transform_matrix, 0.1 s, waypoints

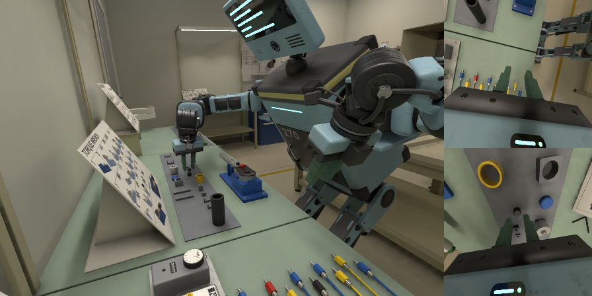R 486 -217 40, 2 -22 -97, 100 9 1, 24. L 315 319 174, 0 -46 -89, -100 0 0, 30. Base. Camera 631 651 368, -31 -91 -28, -94 34 -6
right matrix: -0.084 0.996 0.025 0.486 0.971 0.087 -0.224 -0.217 -0.225 0.005 -0.974 0.040; gripper: 0.024
left matrix: 0.003 -1.000 0.004 0.315 -0.886 -0.005 -0.464 0.319 0.465 -0.002 -0.886 0.174; gripper: 0.030
base: 0.000 0.000 0.000

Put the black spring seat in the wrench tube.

right matrix: -0.085 0.996 0.020 0.486 0.969 0.087 -0.231 -0.217 -0.232 0.000 -0.973 0.026
left matrix: 0.006 -1.000 0.002 0.315 -0.884 -0.006 -0.468 0.319 0.468 0.000 -0.884 0.174
